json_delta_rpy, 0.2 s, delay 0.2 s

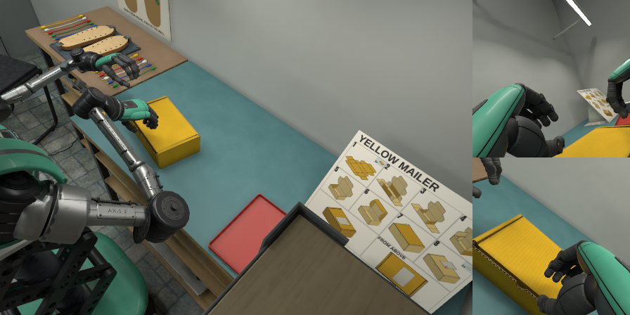R 418 -15 132, 14 5 -99, 99 -3 14, 27, tips 15 26 124, 21 68 126, 4 69 126, -12 70 122, -28 72 109. L 508 164 158, 13 -89 -45, -39 37 -84, 23, tips 15 -28 124, 21 -65 125, 4 -66 125, -12 -66 121, -28 -68 109. Base. Camera 73 -651 826, 52 38 -76, 68 -73 10

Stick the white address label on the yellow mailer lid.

{"right": {"grip": 0.30}, "base": {"forward": 0.0, "left": 0.0, "turn_left": -4.2}}
